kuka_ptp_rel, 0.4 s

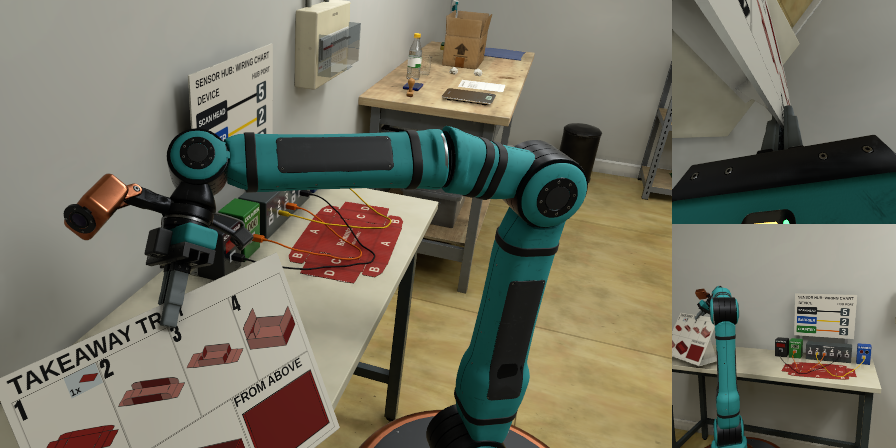R joints 28 -8 98 43 78 -31, 624 -133 273, 51 49 -71, -12 86 50, 3. Base. Camera 893 517 767, -58 -68 -45, -77 63 5

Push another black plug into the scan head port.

PTP_REL {A1 9.39, A2 2.66, A3 -2.61, A4 0.77, A5 13.54, A6 -14.18}
GRIP(0.0)
